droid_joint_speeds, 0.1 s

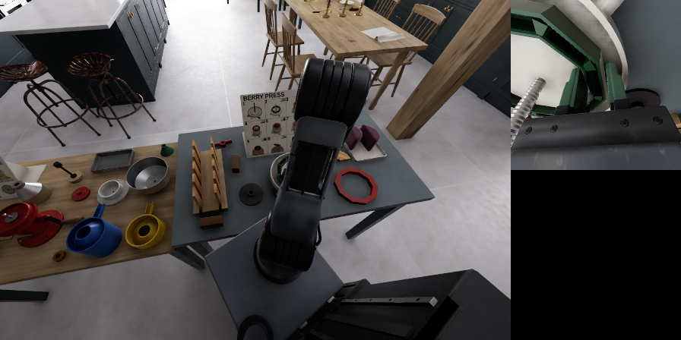R joints 49 23 143 -3 9 -79, 248 -218 838, 5 -7 -100, -54 84 -9, 27. Torso joints 505. Base. Camera 0 127 1522, 48 -31 -82, -55 -84 0

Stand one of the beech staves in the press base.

[-0.02, -0.41, 0.05, 0.08, 0.36, -0.06, 0.71, -0.001, 0.000, 0.000, 0.00]
